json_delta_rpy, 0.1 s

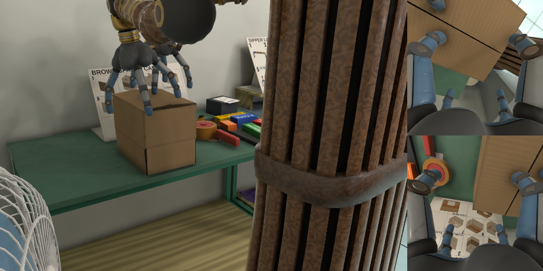R 668 -78 1036, 0 -1 -100, 65 76 -1, 190, tips 0 -105 179, 106 9 179, 0 105 179, -105 0 179. L 490 99 1033, -5 -17 -98, -40 -90 17, 190, tips 0 105 179, 101 9 179, 0 -104 179, -105 0 179. Base. Camera -446 629 1296, 73 -60 -33, -63 -78 1

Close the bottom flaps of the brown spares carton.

{"right": {"index": {"index_x": -0.2, "index_y": -1.6, "index_z": 0.1}}, "left": {"position": {"x": 4.2, "y": -3.2, "z": -5.8}, "rotation": {"roll": -1.7, "pitch": -1.7, "yaw": 2.5}, "index": {"index_x": 0.6, "index_y": -1.5, "index_z": -0.3}}}
